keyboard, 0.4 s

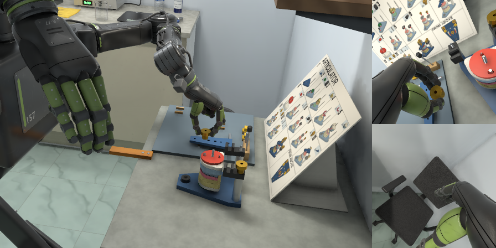R -127 265 457, 0 100 0, 73 0 -68, 96, tips 15 -12 123, 21 106 124, 4 106 125, -13 107 122, -28 104 102. L 90 537 914, 1 100 -1, -100 1 -9, 21, tips 16 -29 124, 24 -64 126, 6 -65 125, -10 -43 56, -22 -42 51. Base. Camera 645, 3 49 87, 100 -7 0

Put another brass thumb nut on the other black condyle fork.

L> d46 r34 s38 q35 j1 x15
